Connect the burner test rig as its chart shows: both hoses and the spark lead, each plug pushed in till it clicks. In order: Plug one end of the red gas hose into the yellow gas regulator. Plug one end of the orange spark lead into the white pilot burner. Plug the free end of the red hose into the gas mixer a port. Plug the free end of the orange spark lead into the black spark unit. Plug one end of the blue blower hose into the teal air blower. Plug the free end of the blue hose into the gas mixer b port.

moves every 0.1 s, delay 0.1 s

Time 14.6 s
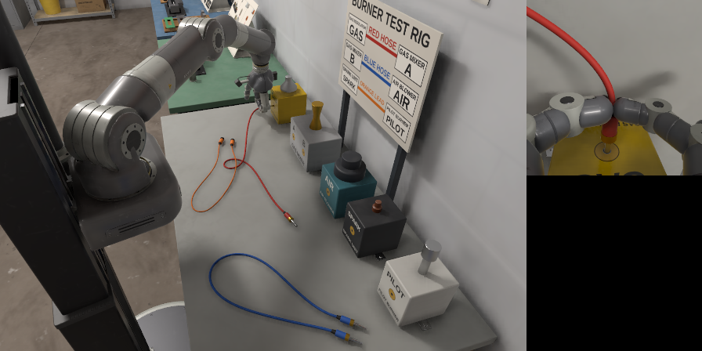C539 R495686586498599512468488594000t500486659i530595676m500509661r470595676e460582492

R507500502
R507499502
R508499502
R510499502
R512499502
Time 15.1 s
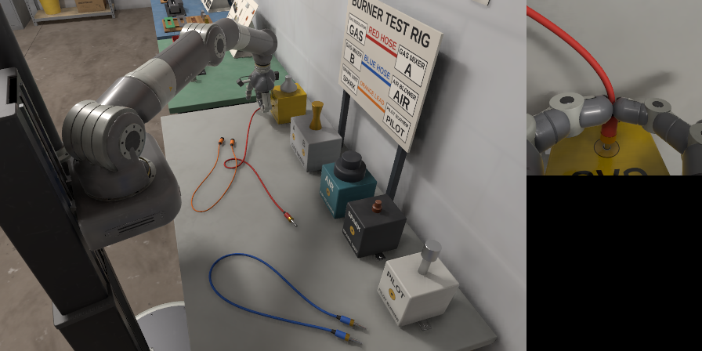C539 R496686586497599512468488594000t500486659i530595676m500509661r470595676e460586492

R514499503
R517499502
R519499503
R518499502
R513499501
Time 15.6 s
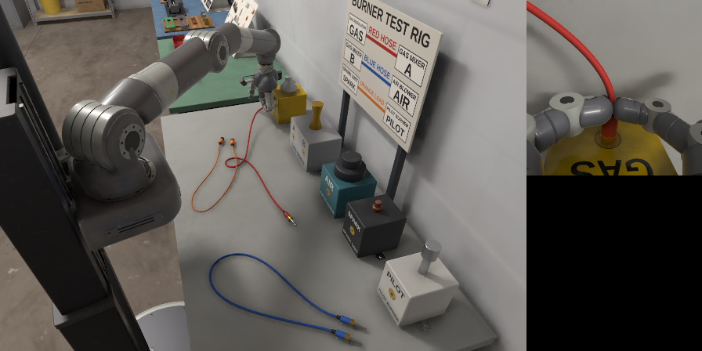C539 R499686587497599512468488594000t500486659i530595676m500509661r470595676e462590491

hold
R511500502
R509499501
R507499501
R506499500
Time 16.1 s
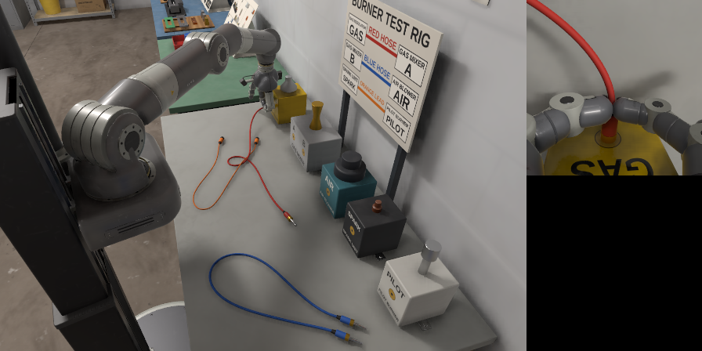C539 R499686587497599512468488594000t500486659i530595676m500509661r470595676e462590491

R506499499
R506499499
hold
hold
hold
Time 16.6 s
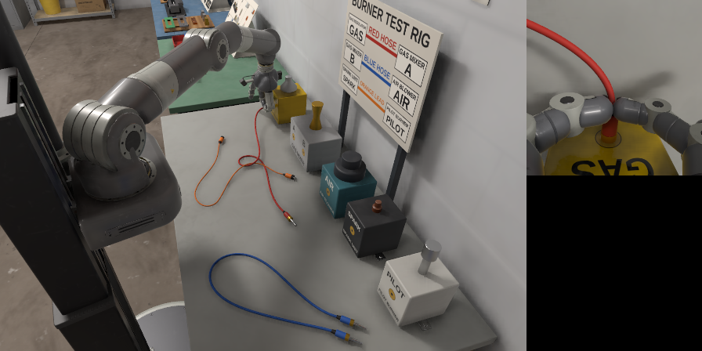C539 R499686587497599512468488594000t500486659i530595676m500509661r470595676e462589491

hold
hold
hold
hold
hold
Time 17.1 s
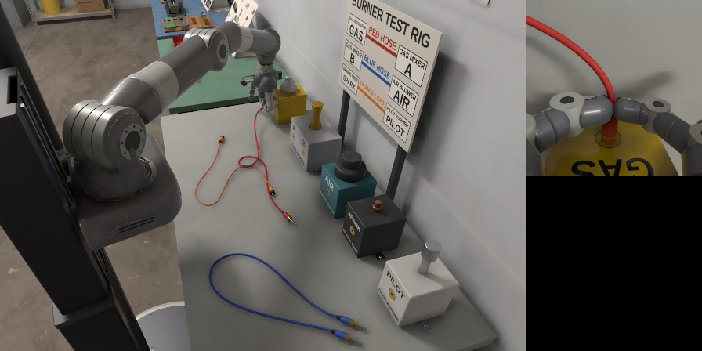C539 R499686587497599512468488594000t500486659i530595676m500509661r470595676e462589491

hold
hold
hold
hold
hold
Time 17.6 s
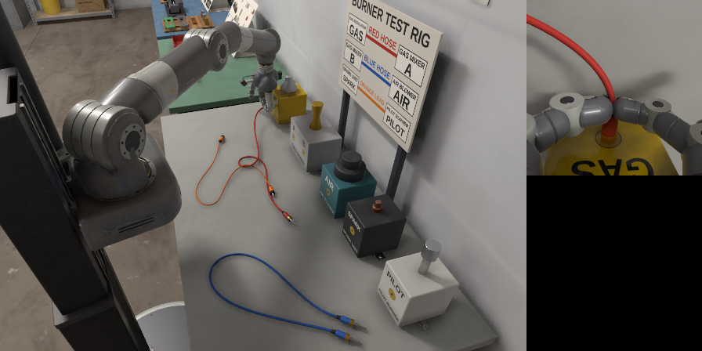C539 R499686587497599512468488594000t500486659i530595676m500509661r470595676e462589491

hold
hold
hold
hold
hold
hold
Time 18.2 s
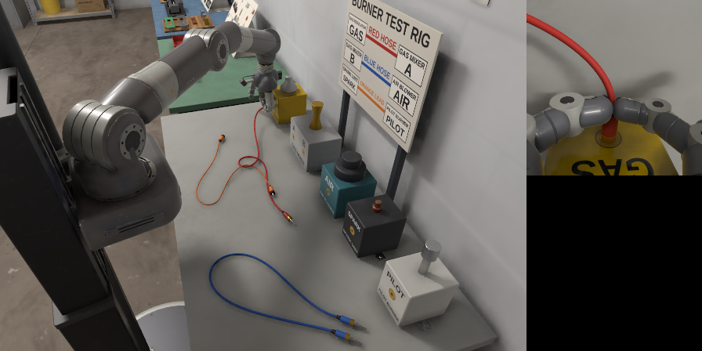C539 R499686587497599512468488594000t500486659i530595676m500509661r470595676e462589491

hold
hold
hold
hold
hold
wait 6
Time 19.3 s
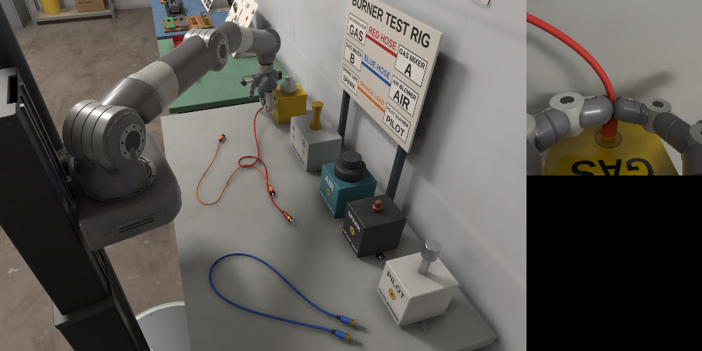C539 R499686587497599512468488594000t500486659i530595676m500509661r470595676e462589491

hold
hold
hold
hold
hold
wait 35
